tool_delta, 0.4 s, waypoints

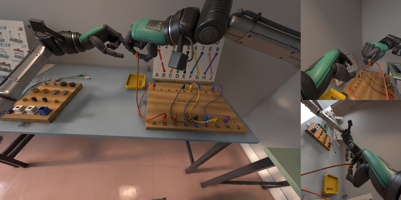R -38 124 349, -29 78 55, -87 -45 19, 2, tips 18 34 106, 18 57 108, 7 45 62, -10 43 56, -22 41 51. L -92 123 386, 86 49 -14, -47 66 -59, 11, tips 15 -28 124, 15 -66 126, 6 -43 74, -10 -40 66, -22 -39 60. Base. Camera 1166, 4 68 73, 100 -6 0

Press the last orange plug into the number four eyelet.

R449410552524529532498t501509496i502490494m500500500r500500500l501499501 L497513522471471513499t500500500i500500500m500500500r500500500l500500500 B500500500
